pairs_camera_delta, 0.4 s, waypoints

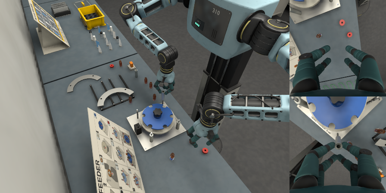R 102 -36 1034, 1 64 76, -95 -23 21, 13, tips 18 -12 131, 19 17 131, -19 4 131, -19 -7 131. L 223 172 798, 2 65 76, 99 -14 9, 36, tips 18 26 131, 19 -26 131, -19 -26 131, -19 26 131. Base. Camera 1753, -2 -65 -76

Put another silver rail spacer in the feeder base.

R: position x=+1 y=+7 z=+8 grip=-13 thumb thumb_x=+0 thumb_y=+6 thumb_z=-2 index index_x=+0 index_y=-9 index_z=-3 middle middle_x=+0 middle_y=-9 middle_z=-5 ring ring_x=+0 ring_y=+10 ring_z=-4 | L: position x=+0 y=+0 z=+0 rotation rx=-0.1 ry=+0.0 rz=+0.0 grip=-1 index index_x=+0 index_y=+0 index_z=+0 middle middle_x=+0 middle_y=+0 middle_z=+0 ring ring_x=+0 ring_y=+0 ring_z=+0 | base forward=+0 left=+0 turn_left=+0.0
